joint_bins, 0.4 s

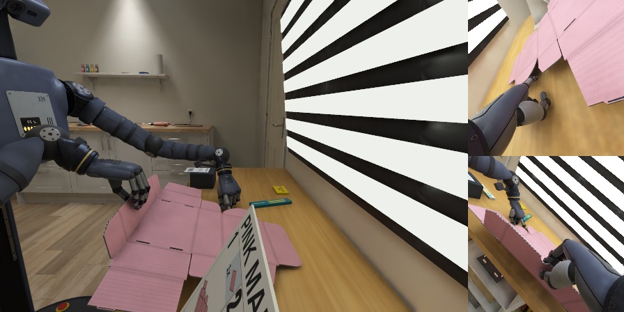R joints 23 39 -45 144 11 -84 46, 421 -96 143, 27 10 -96, 91 31 29, 0, tips 15 39 124, 20 53 125, 4 49 125, -12 46 121, -28 49 109. L joints 48 24 -41 57 75 -69 -60, 632 171 -12, -1 0 -100, -35 94 1, 0, tips 33 -77 95, 27 -144 96, 5 -40 64, -10 -38 59, -22 -38 57. Torso joints 655. Base. Camera 653 -605 376, 1 98 -22, 100 -1 2

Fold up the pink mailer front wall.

128 128 128 128 128 128 128 0 128 128 128 128 128 128 128 128 128 128 128 128 128 128 128 130 124 129 121 130 130 123 0 128 128 128 128 128 128 128 128 128 128 128 128 128 128 128 128 128 128 128
